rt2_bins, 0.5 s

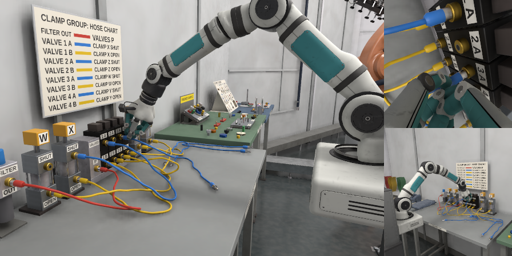R 791 -37 134, 48 5 -88, 37 -92 15, 12, tips 0 -5 144, -20 6 93, 16 21 147, -8 8 148, 12 4 124. Base. Camera 160 806 393, 40 -89 -22, -91 -41 1

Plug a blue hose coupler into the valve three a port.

0 130 128 127 128 128 128 245 128 127 128 128 128 128 128 128 128 125 126 128 128 128 128 128 128 128
